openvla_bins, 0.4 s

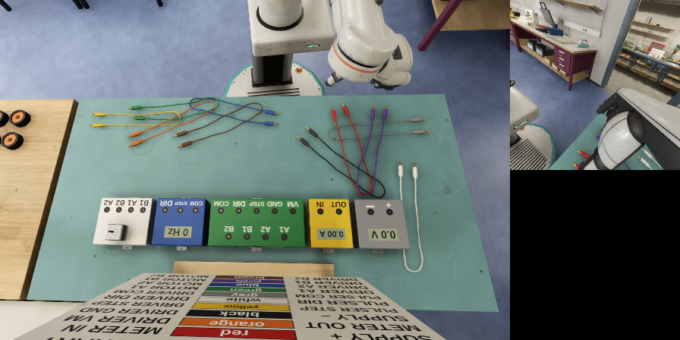R 277 -257 682, -5 0 100, 95 -32 5, 97, tips 21 -16 175, 22 143 178, 9 62 105, -14 57 94, -30 55 85. Base. Camera 774, -5 -32 -95

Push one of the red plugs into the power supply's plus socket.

137 129 130 139 123 133 182 128 128 128 128 128 128 128 128 128 128 128 128 128 128 128 128 128 128
